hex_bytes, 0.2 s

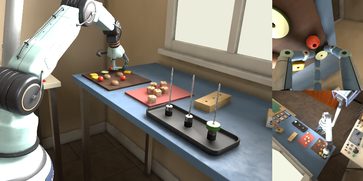R -87 382 1370, 12 93 36, 30 -38 88, 33, tips 0 -16 133, 26 13 147, -26 14 147. Base. Camera 405, 1 35 94, 100 -3 0

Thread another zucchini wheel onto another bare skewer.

7C58246FE7FF7E084FDEC800800800800800800800800800800800800
